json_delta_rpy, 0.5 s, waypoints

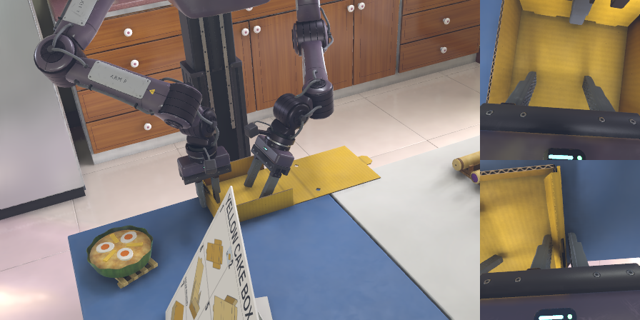R 369 -192 782, -1 1 -100, -2 -100 -1, 23. L 384 -79 778, 2 -50 -86, -100 -3 0, 69. Base. Camera 1396 -459 1534, -80 28 -53, 38 92 -9

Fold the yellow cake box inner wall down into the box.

{"right": {"position": {"x": 0.4, "y": -1.0, "z": -0.3}, "rotation": {"roll": -0.1, "pitch": -0.4, "yaw": -0.1}, "grip": 0.08}, "left": {"position": {"x": -3.0, "y": 0.9, "z": -7.6}, "rotation": {"roll": 0.6, "pitch": 0.1, "yaw": 0.0}}, "base": {"forward": -0.1, "left": -0.2, "turn_left": 0.0}}
